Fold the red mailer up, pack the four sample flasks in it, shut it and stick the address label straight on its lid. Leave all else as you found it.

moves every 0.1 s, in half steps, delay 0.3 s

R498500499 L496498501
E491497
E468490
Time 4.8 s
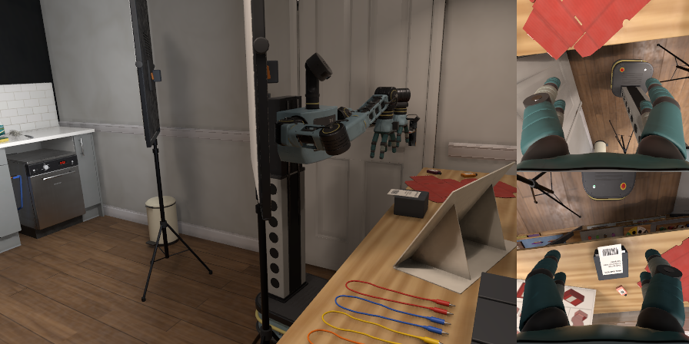C515 R619585632500600500564500577112t519434631i519566631m481566631r481434631e561562591 L662591717499600501439500421112t519566631i519434631m481434631r481566631e649569784

R496498501 E436480
E403470
E376462
L497500499 E361457
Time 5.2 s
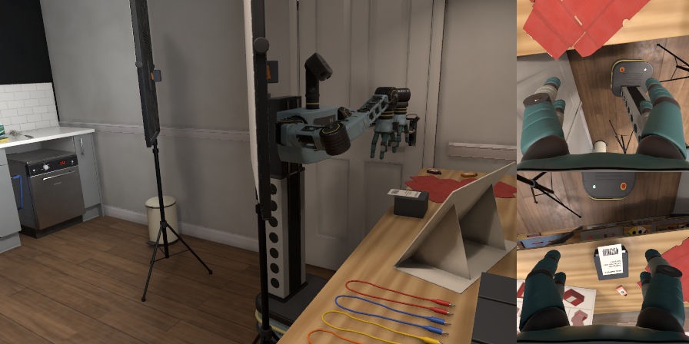C515 R619585632500600500564500577112t519434631i519566631m481566631r481434631e561562591 L662591717499600501439500421112t519566631i519434631m481434631r481566631e649569785

E359456
E371460
E396467
E431478
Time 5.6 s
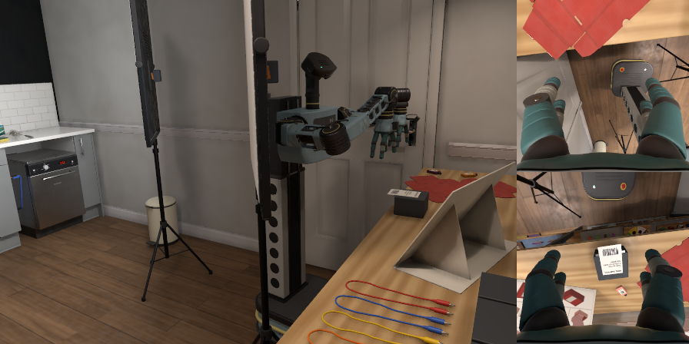C515 R619585632500600500564500577112t519434631i519566631m481566631r481434631e562562591 L662591717499600501439500421112t519566631i519434631m481434631r481566631e649569784

hold
hold
hold
hold
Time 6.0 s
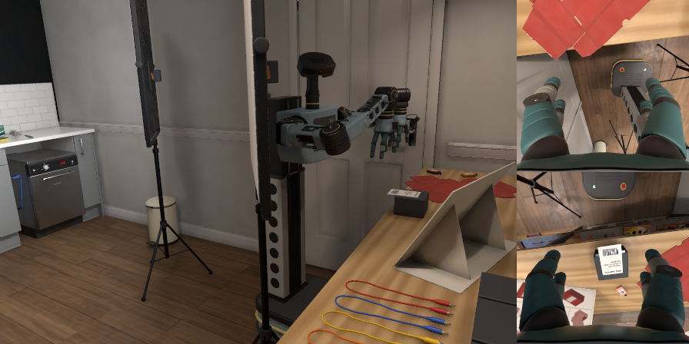C515 R619585632500600500564500577112t519434631i519566631m481566631r481434631e562562591 L662591717499600501439500421112t519566631i519434631m481434631r481566631e649569784

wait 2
R496500499 Lt500499500i500501500m500501500r500499500
R497500495503500497500 L498502493500492500500t500488500i500512500m500512500r500488500e506504491
R498502491505502495500e484496490 L500504485500486500500e512506485
R497502487506502493500e475492485 L502506476500478500500t500489500i500511500m500511500r500489500e518510478
R498504483508502492500e472492482 L503508472500474498500t500498501i500504501m500504501r500496501e519512474
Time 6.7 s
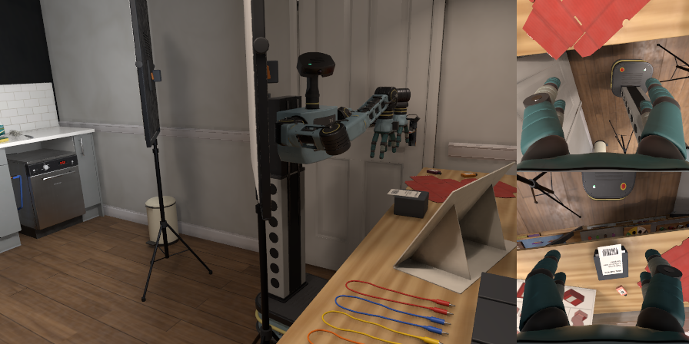C515 R619585632500600500564500577112t519434631i519566631m481566631r481434631e561562591 L662591717499600501439500421112t519565631i519435631m481435631r481565631e649569784

R497502481509502490500e468494481 L502510469500472498500t500487501i500520501m500520501r500480501e520514470
R499504481511502490500e466498481 L500510467500470500500t500497500i500505501m500505501r500495501e520512470
R499504479511502490500e466500481 L501512465500466500500t500487500i500520500m500520500r500480500e521512468
R500504477511502488500e465500483 L504512462500464500500t500504498i500493498m500493498r500507498e522514464
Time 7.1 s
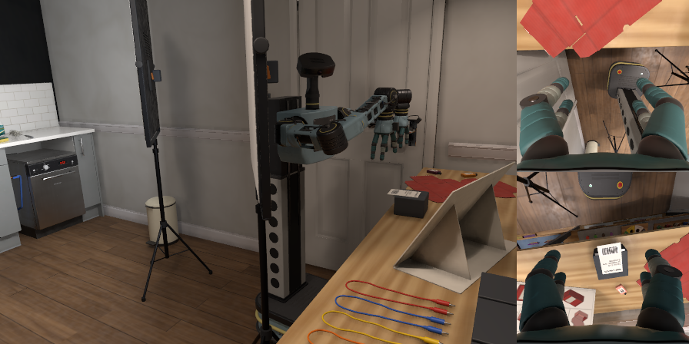C515 R619585630504600504565494576112t519434631i519566631m481566631r481434631e557561588 L663593713499600501449500414091t519553632i519447632m481447632r481553632e652571780

R500504477511502488500 L504512460499462498500t500505499e520512462
R500506477514504487500 L505514458499462498500t500507499e520514462
R500506475514504487500 L503514455498460500500e521512460
R500506475514504487500 L504514453500458500500e521508458
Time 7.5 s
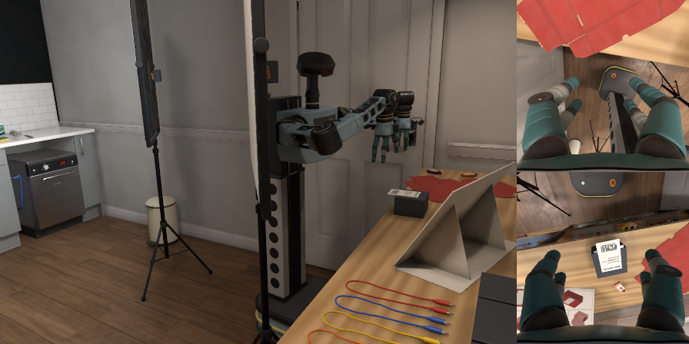C515 R620586627509599509565487575112t519434631i519566631m481566631r481434631e552561586 L663594708498600501465500406067t519544632i519460633m481460633r481540633e655572776

R500508475514504487500 L504514453500456500500e519502459
R500508475514504485500 L506514454500454498500e518496463
R500508475514502485500 L506514452499454498500e516492463
R500506475516502486500 L504514452498454500500e516490461
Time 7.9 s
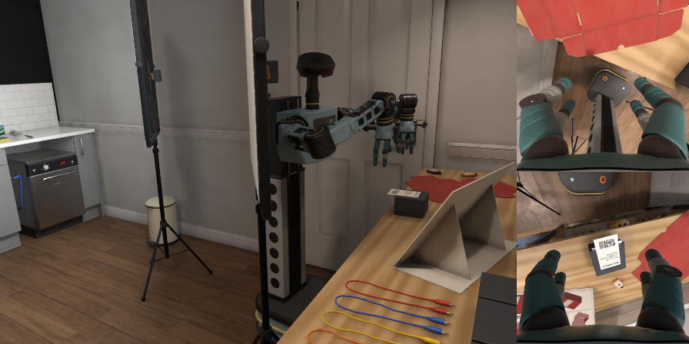C515 R620587623517597517565476572112t519434631i519566631m481566631r481434631e546564584 L664597701498600500487500401085t519551631i519449631m481449631r481551631e658574769

R503506474516504486500 L504514452498454500500e514484462
R503508472516504486500e465528493 L504514452498452500500e513480464
R503508472514504485500 L504514452498452500500e513476466
R501508473515504483500 L504516452498452500500e512482462
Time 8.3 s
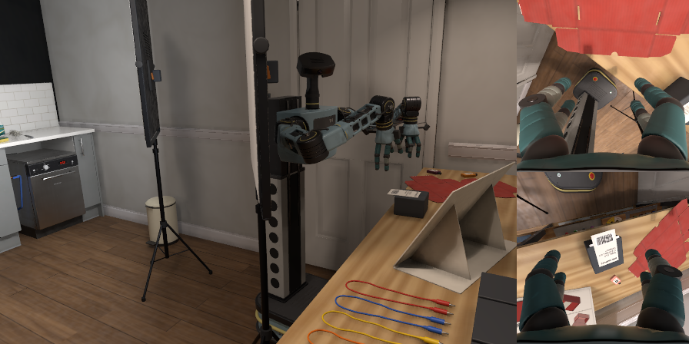C515 R621588618526593526564464568112t519434631i519566631m481566631r481434631e538568581 L666600691498600500518500402085t519551631i519449631m481449631r481551631e662573761

R502508476517504484500 L505518450500452500500e511492455
R503508474516504486500 L507518448500452498500
R503508472516504486500 L507518448499452498500
R503508472514504485500 L507516448499452498500
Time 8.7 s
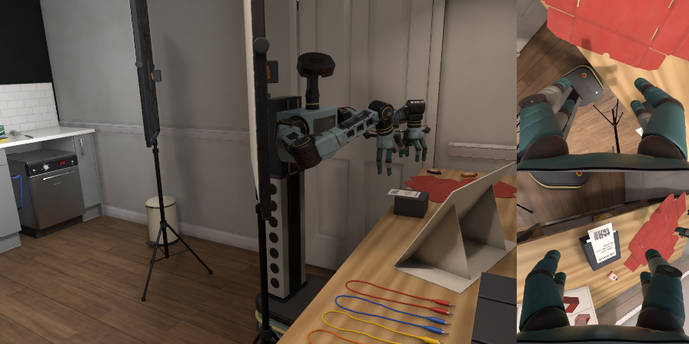C515 R622589614534589532562454563112t519434631i519566631m481566631r481434631e534571581 L666602684498600500541500409085t519551631i519449631m481449631r481551631e663570757

R501508473514504485500 L506516452498454500500
R501508473514504485500 L504516453498454500500
R501508473514504485500 L503516455498456500500
R503508474514504487500 L505514456499456498500
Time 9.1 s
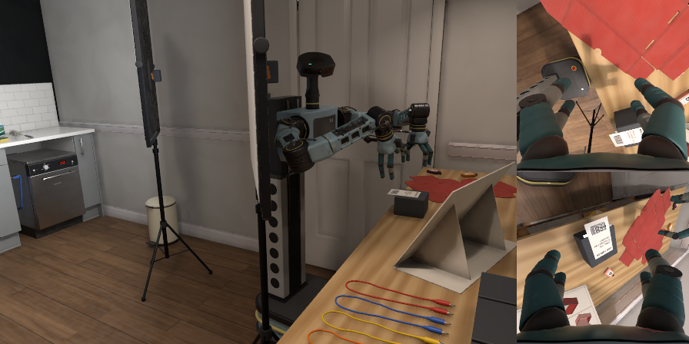C515 R623591610542582539559443557112t519434631i519566631m481566631r481434631e528574580 L668606674499600499565500424085t519551631i519449631m481449631r481551631e665571749

R502508476514504487500 L505514458500458498500
R500508477514502487500 L505512458500458500500
R499506479512502487500 L504514460500460500500
R499506479511502488500 L504512462498462500500
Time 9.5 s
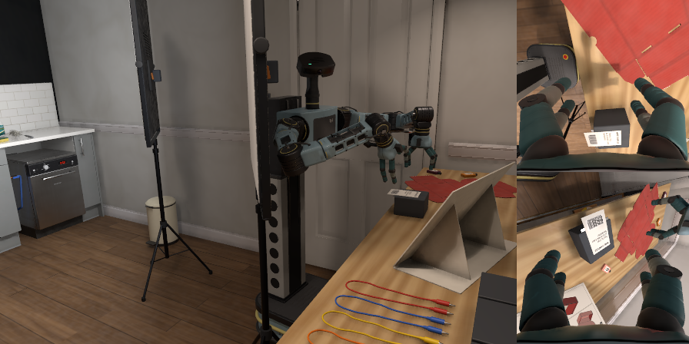C515 R623592605549575545555433551112t519434631i519566631m481566631r481434631e523577581 L669608666499600499583500444085t519551631i519449631m481449631r481551631e665572741

R501504482511504488500 L505512464499464498500
R501504482511504488500 L505510466499466498500
R500504484511504490500 L504510468498470500500
R500504484509502490500 L504510470498472500500
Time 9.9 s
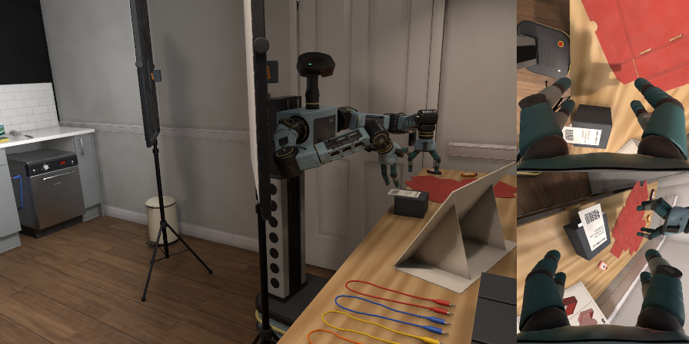C515 R624593601556566550550425544112t519434631i519566631m481566631r481434631e519580581 L670611658499600499595501468085t519551631i519449631m481449631r481551631e665573733

R499504487508502492500 L503508474498474500500
R499504489506502493500 L502508478500476500500
R500504494505502495500 L502504486
hold
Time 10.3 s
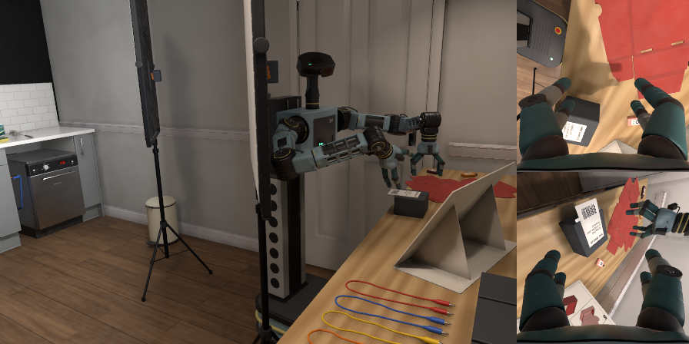C515 R624594598560561552546420539112t519434631i519566631m481566631r481434631e517581582 L671613653499600499599500483085t519551631i519449631m481449631r481551631e664573728

L500500500
hold
hold
hold
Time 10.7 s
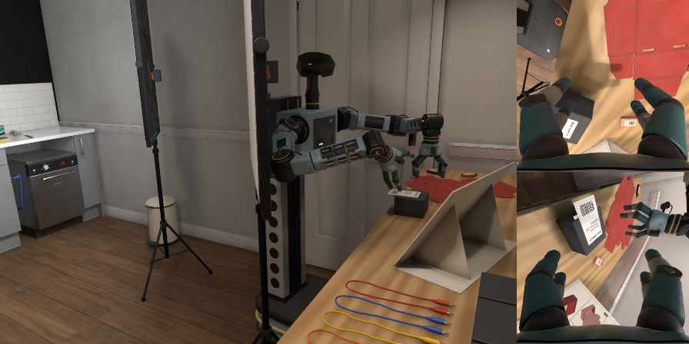C515 R624594596562557554544418535112t519434631i519566631m481566631r481434631e516582582 L672614649499600499600500493085t519551631i519449631m481449631r481551631e663574725

hold
R497498503 L499498504
R497496505
hold
R499498504
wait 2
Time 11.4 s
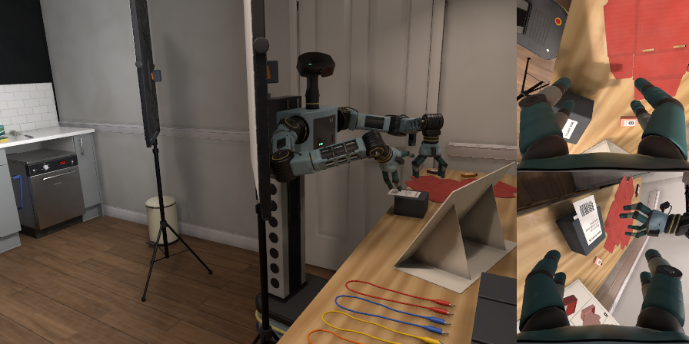C515 R624594596562557554544418535112t519434631i519566631m481566631r481434631e516582582 L672614650500600499600500493085t519551631i519449631m481449631r481551631e663574725

B501504502
B505515508
B510530517
B514543524
L509504511 B516550528
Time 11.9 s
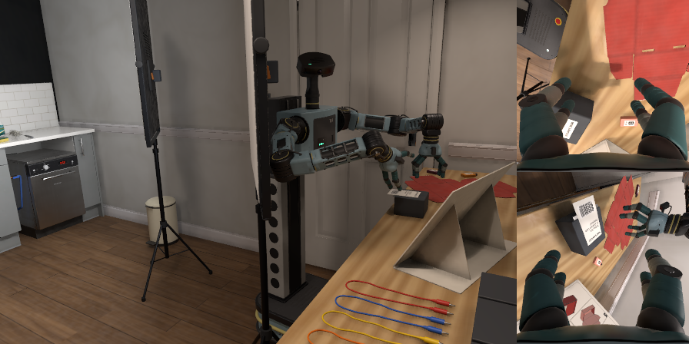C515 R625594597562556554544417535112t519434631i519566631m481566631r481434631e519582583 L672614651500600499600500494085t519551631i519449631m481449631r481551631e665574728

B516551528
B514545525
B510533518
B505517510
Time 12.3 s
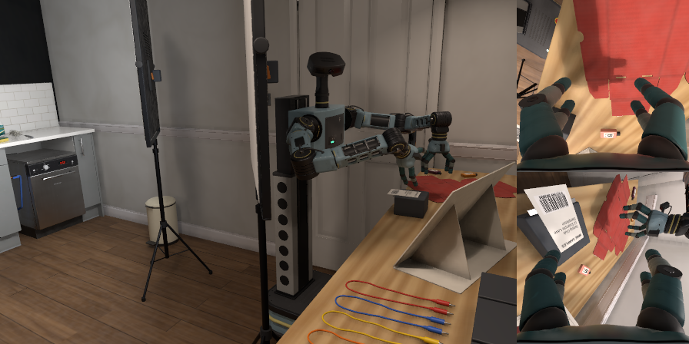C515 R650594615558557559541418539112t519434631i519566631m481566631r481434631e547582594 L694614672499600499600501501085t519551631i519449631m481449631r481551631e681574749

hold
hold
hold
hold
